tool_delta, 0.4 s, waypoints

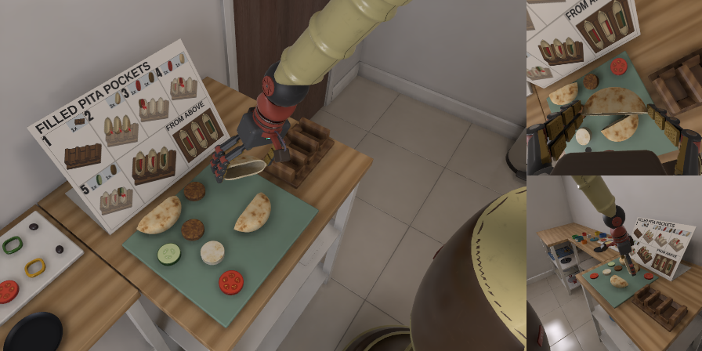R -48 711 597, -32 94 9, 85 24 47, 122. Camera 1635, 0 78 63, 100 0 0

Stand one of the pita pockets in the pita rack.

R516540480507467542495
